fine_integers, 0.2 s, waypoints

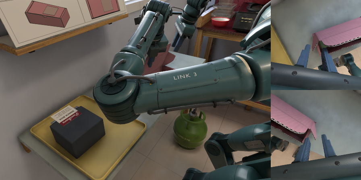R 450 -92 160, 30 7 -95, 70 -69 17, 30. L 446 138 163, 31 -14 -94, -52 -85 -5, 30. Base. Camera 68 621 475, 54 -61 -58, -76 -65 -2
45018,-9151,16009,27988,12093,4743,2976,44603,13825,16339,29337,-8384,5326,2962,0,0,0

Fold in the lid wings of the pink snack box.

45101,-8691,15925,27904,11537,4564,2976,44787,13605,16160,29755,-9813,5144,2962,3,2,0
